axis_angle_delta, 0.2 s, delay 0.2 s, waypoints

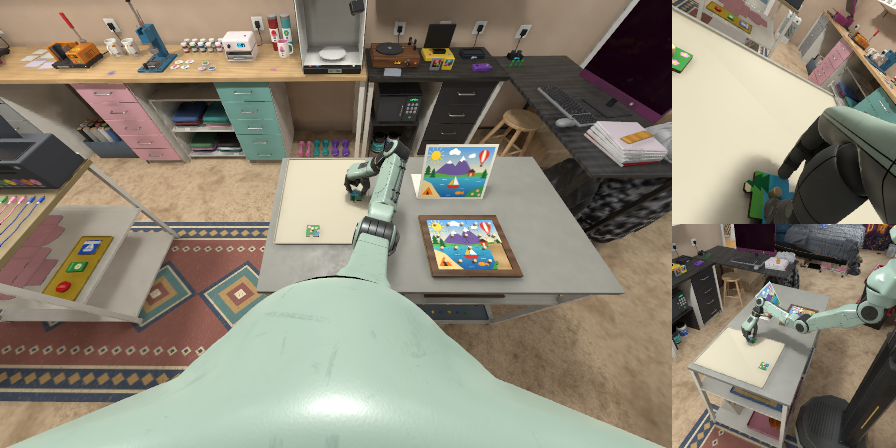R 740 -96 36, 0 1 -100, 41 91 1, 14, tips 20 33 148, 20 80 150, 8 52 89, -13 49 80. Base. Head 0 57. Camera 100 -18 774, 54 1 -84, 0 -100 -1

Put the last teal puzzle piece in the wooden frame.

position: 0.1 -0.1 -0.2; rotation: -1.00 -0.05 -0.06 0.4; gripper: 1.4; thumb: 0.0 0.0 0.0; index: 0.0 0.0 0.0; middle: 0.0 0.0 0.0; ring: 0.0 0.0 -0.1
base: 0.0 0.0 0.0
